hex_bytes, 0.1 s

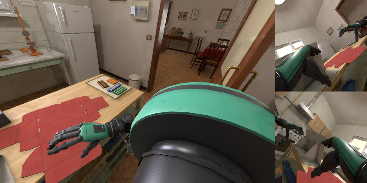R -200 389 177, -73 57 -37, -51 -82 -26, 96, tips 15 -12 123, 21 106 124, 4 106 125, -13 107 122, -28 104 102. L -356 409 -74, -10 57 81, 7 82 -57, 96, tips 15 12 123, 21 -106 124, 4 -106 125, -13 -107 122, -28 -104 102. Base. Head -62 32. Camera 1351, 4 56 82, 100 -8 0

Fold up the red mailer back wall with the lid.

8008008008008008000008008008008008008008008008008008008008008008008008008008008008000008008008008008008008008008008008008008008008007E56D2810800800
